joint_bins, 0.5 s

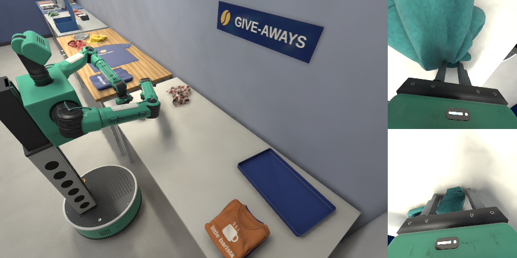R joints 75 3 -90 72 -104 85 -147, 605 87 13, 0 -1 -100, 59 -81 1, 72. L joints 89 41 -113 123 75 -70 2, 440 155 17, 1 -1 -100, -99 -13 -1, 28. Torso joints 607. Base. Camera 84 -1107 950, 46 57 -69, 78 -63 0

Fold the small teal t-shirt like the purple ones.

128 129 128 129 128 127 128 44 128 128 128 128 128 128 128 0 128 128 128 128
